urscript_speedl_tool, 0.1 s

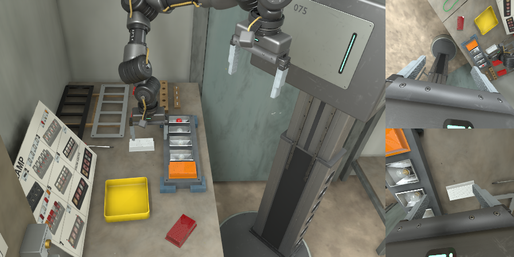R -108 878 944, 1 100 1, -99 1 -11, 105. L 161 426 658, 0 100 0, -70 0 71, 110. Base. Camera 967, 4 66 75, 100 -6 0

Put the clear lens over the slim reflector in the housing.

speedl(in_tool([-0.097, 0.073, 0.004, -0.03, 0.00, -0.02]), a=5) # right
rq_move(13) # right
speedl(in_tool([0.000, 0.000, 0.000, 0.00, 0.00, 0.00]), a=5) # left
rq_move(0) # left
set_base([0.000, 0.000, 0.00])
